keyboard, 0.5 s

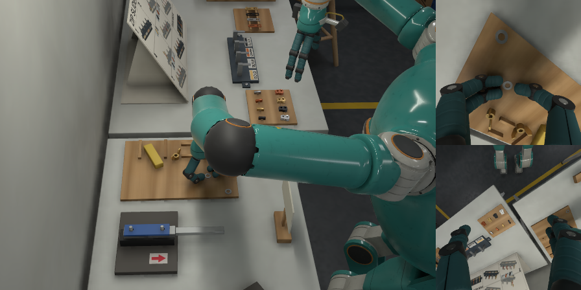R 233 730 1063, 0 100 0, -47 0 -88, 126, tips 0 -75 146, 12 74 147, -12 74 147. L 4 964 887, 0 100 0, -81 0 -59, 16, tips 0 17 129, 12 -16 130, -12 -16 130. Camera 971, 2 69 72, 100 -3 0

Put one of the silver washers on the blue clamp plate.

L> x16 thumb 0 -2 0 index 0 8 0 middle 0 7 0
